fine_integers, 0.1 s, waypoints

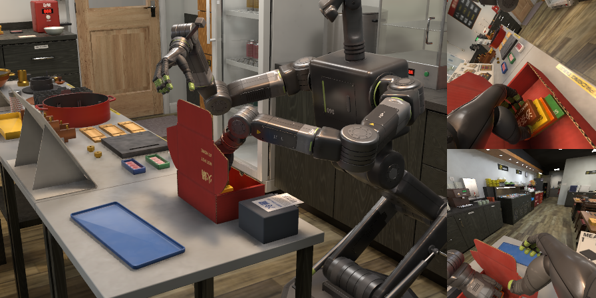R 605 -126 1092, 0 64 -77, 97 18 15, 66, tips 15 6 125, 21 87 126, 4 87 125, -12 88 121, -27 90 109. L 561 -3 835, 23 0 -97, -1 100 0, 40, tips 15 -17 125, 21 -72 125, 4 -72 125, -12 -67 121, -28 -69 109. Base. Camera 1339 1355 1443, -48 -82 -31, -86 51 -1
60500,-12591,109178,-16217,-20526,-7473,6591,1496,624,12476,2106,8726,12590,369,8704,12524,-1242,8801,12149,-2746,8977,10902,56097,-252,83459,-94,29136,-1,4030,1548,-1662,12474,2135,-7214,12536,441,-7171,12482,-1239,-6670,12143,-2787,-6860,10916,0,0,0

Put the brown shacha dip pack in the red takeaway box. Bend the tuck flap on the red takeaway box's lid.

62163,-12085,109420,-17119,-18848,-7887,6684,1475,570,12478,2102,8696,12590,373,8723,12526,-1245,8795,12153,-2731,8966,10920,56075,-225,83425,-94,29161,55,2486,1482,-3079,12270,2116,-6450,12376,459,-6687,12369,-1223,-6490,12086,-2780,-6847,10914,-19,17,3
